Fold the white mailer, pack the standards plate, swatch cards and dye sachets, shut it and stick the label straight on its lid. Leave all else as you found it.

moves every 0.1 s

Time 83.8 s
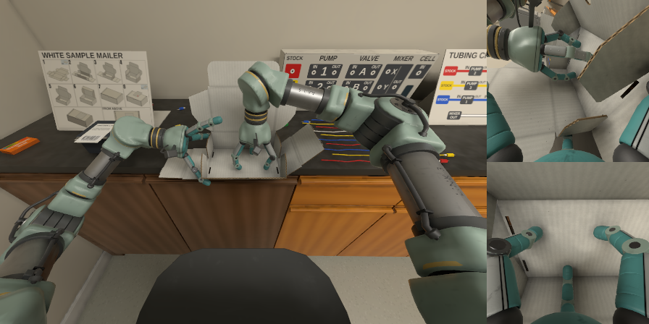C543 R507591351499600500413499549082t500451647i543525647m458524647e573543325 L480578349596526510489567427142t500609627i595445629m407446630e388593294 E500543

L505498501499501500500m498499498
L507497502497501500500m498499498
Ri500500501 L507493504492502497500m498499498
L505488506487502494500m497499498
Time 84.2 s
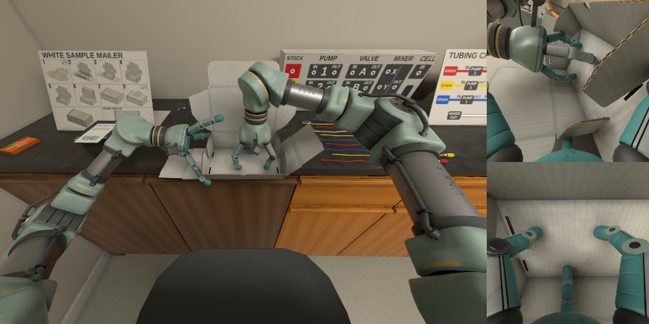C543 R507591351499600500413499549082t500451647i543525647m458524647e573543325 L481577350596526507489564424142t500611626i595445629m406445629e389593295 E500543

Rm496506501 L503484508483501493500t500498501
Rt500499501 L503484508483501493500m499499499
L506488506488501494500
L509493504
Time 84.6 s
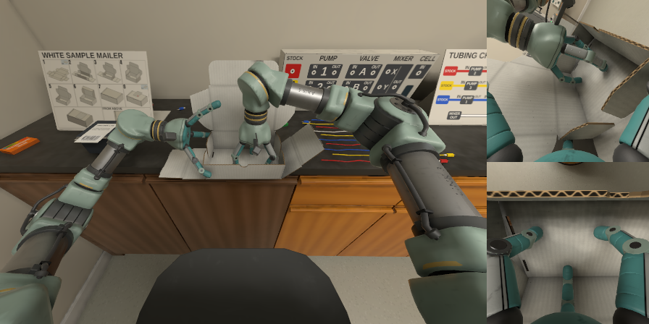C543 R507591351499600500413499549082t500452647i543525646m458524647e573543325 L481572352598520504493551414142t500609627i595445629m402444627e392592298 E500543

Ri499500501 L509496502498501497500
Lm502501502
Rm497506501 Lm503501502
hold
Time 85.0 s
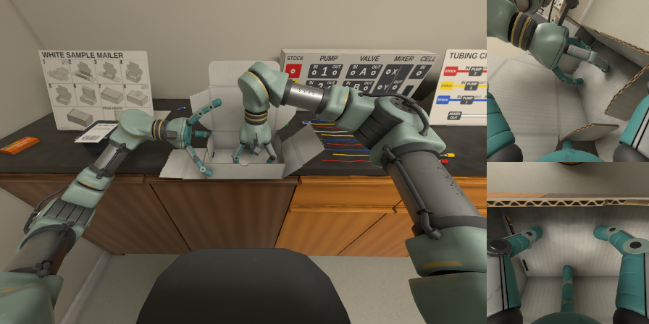C543 R507591351500600500413500549082t500451647i543525646m458524646e573543325 L482572353598518503493550413142t500609627i595445629m403444627e393593298 E500543

Ri499500502 Lm503501502
hold
Rt500499500i498500502 Lm500499500
Rm497507501
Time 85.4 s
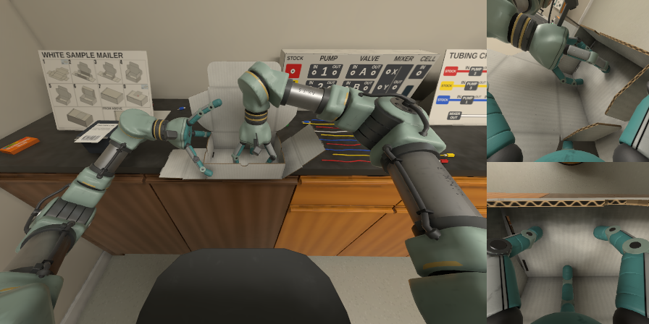C543 R507591351500600500413500549082t500451647i543525646m458524646e573543325 L482572352598518502493550414142t500609627i595445629m405446629e393592299 E500543

L505499500
Ri498499502 L502499502m501500501
L500499503i495503504m501500501
Lm501501501
